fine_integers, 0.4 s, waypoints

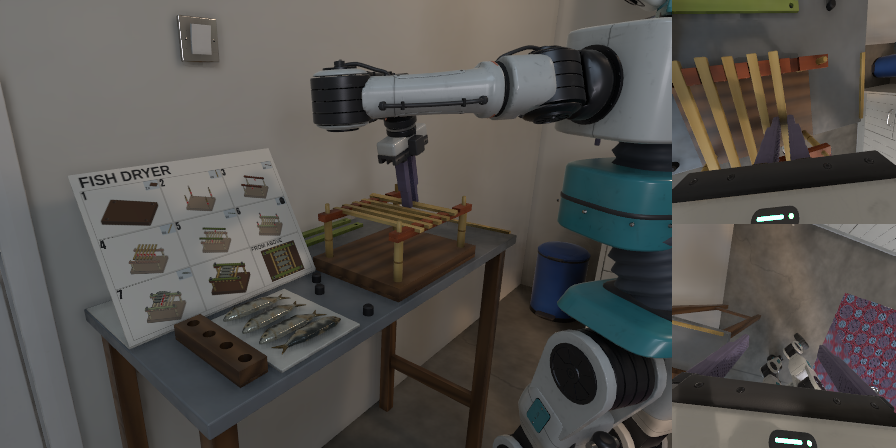R 339 -272 263, 0 0 -100, -77 -64 0, 128. L 386 297 147, 15 -24 -96, 51 -82 28, 14. Base. Camera -530 732 412, 92 -25 -31, -27 -96 0
33931,-27185,26304,-28442,13273,-13,12800,38581,29740,14663,27580,7873,1115,1376,0,0,0

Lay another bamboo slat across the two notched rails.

33964,-27191,26285,-28443,13276,-6,12800,39067,29362,14041,30102,8576,99,0,3,3,0
